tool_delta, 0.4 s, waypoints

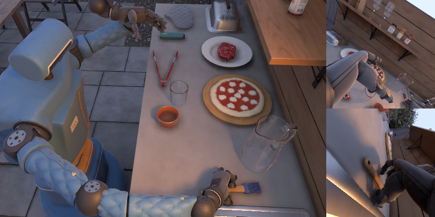R 230 833 334, 67 74 5, 9 -15 98, 29, tips 17 15 108, 27 78 109, 6 44 75, -13 41 66. L -49 501 795, 56 34 -76, -80 0 -60, 96, tips 17 13 122, 29 -106 124, 6 -107 125, -18 -107 121. Camera 840, 0 77 64, 100 0 0

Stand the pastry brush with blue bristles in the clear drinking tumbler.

R508498506500500500500t500500501i500500500m500499500r500500500 L500500500500500500500
